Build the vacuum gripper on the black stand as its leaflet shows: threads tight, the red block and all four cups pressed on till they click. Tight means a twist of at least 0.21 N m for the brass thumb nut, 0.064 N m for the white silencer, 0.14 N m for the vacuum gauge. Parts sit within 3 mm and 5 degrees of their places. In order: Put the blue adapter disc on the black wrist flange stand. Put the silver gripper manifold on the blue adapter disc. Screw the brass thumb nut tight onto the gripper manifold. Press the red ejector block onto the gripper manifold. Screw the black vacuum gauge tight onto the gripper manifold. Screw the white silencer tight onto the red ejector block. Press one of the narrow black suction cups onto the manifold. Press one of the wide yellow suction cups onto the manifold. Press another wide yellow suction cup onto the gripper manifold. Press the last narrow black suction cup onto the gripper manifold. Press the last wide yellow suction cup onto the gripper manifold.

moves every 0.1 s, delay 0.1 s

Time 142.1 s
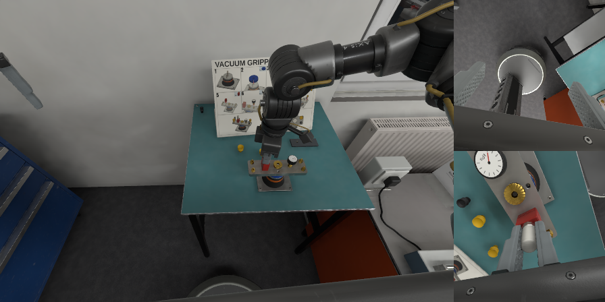C550 R533623342500600500476500403016e587529331 L410552307500600500574500568110e376480253

hold
R501503500500504500500
R501503500500506500500
R501503500500505500500
hold
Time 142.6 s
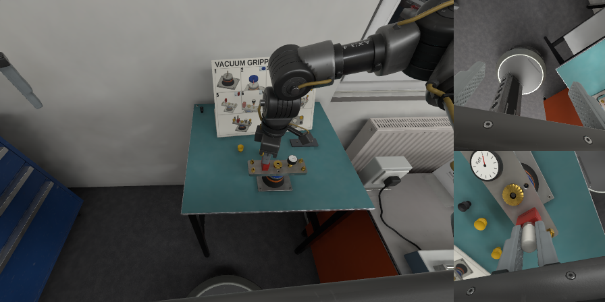C550 R533623342500600500470500405016e587529331 L410552307500600500574500568110e376480253

hold
R500500500
hold
hold
hold
R500500500500500500517
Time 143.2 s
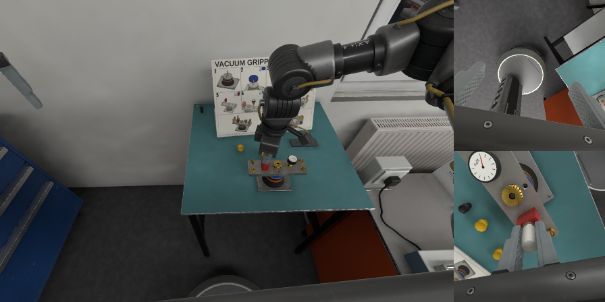C550 R532623341500600500469500405016e587529331 L410551307500600500574500568110e376480253

hold
hold
hold
hold
R501491500
R501480500
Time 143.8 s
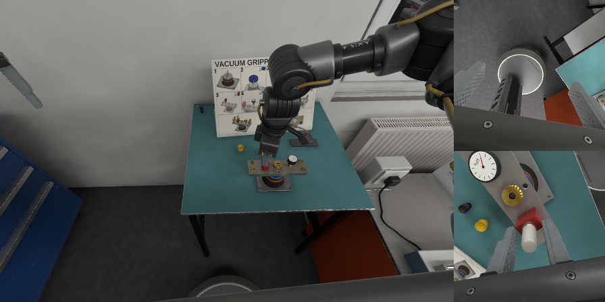C550 R532623341500600500469500405033e587529330 L410552307500600500574500568110e376480253

R501465501e502467491
R502456502e501458487
R506457511500499500500e504464487
R512469522e507480490
R517495532500498500500e506499498
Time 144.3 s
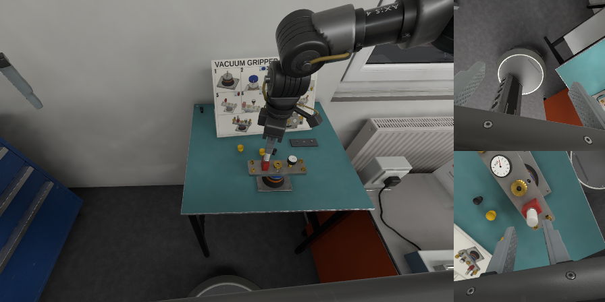C550 R534607343500600500470500405033e588515326 L410552307500600500574500568110e376480253

R519520535500498500500e503515505
R518537533500497500500e499526510
R517543531e500534511
R515544528501498500500e499534510
R514545526501498500500
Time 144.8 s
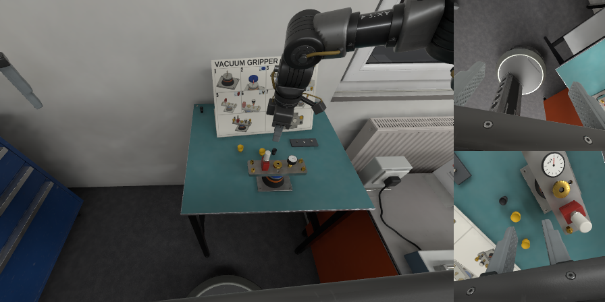C550 R543617360500600499473499404033e590526329 L410552307500600500574500568110e376480252

R513544525501498500500
R512544522501498500500
R508538515
R504529507
R501518502
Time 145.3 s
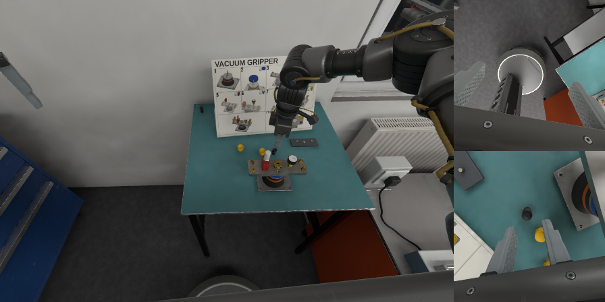C551 R548637371500600500476500403033e587540332 L410551307500600500574500568110e376480252

hold
hold
hold
hold
R499511500
